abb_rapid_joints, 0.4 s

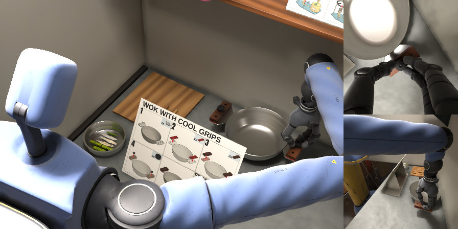R joints 88 53 -94 86 -84 -1 174, 816 -467 122, 0 1 -100, 63 -78 -1, 18, tips 0 -24 177, 15 15 178, -15 18 179. Torso joints 717. Base. Camera -450 -597 1549, 61 31 -73, 44 -90 -1
MoveAbsJ [88.1,53.4,-93.8,86.1,-84.1,-0.7,173.5], vmax, fine, tool0;
g_MoveTo 17.9;
Set_thumb [0.0,-24.0,176.8];
Set_index [15.2,15.1,178.2];
Set_middle [-15.2,17.7,178.6];
Set_torso [717.0];
Set_base [0.0,0.0,0.0];

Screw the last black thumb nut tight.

MoveAbsJ [88.1,53.4,-93.8,85.8,-84.1,-0.6,173.5], vmax, fine, tool0;
g_MoveTo 24.8;
Set_thumb [0.0,-28.6,177.2];
Set_index [15.2,18.1,178.2];
Set_middle [-15.2,21.0,178.7];
Set_base [0.1,0.1,0.0];
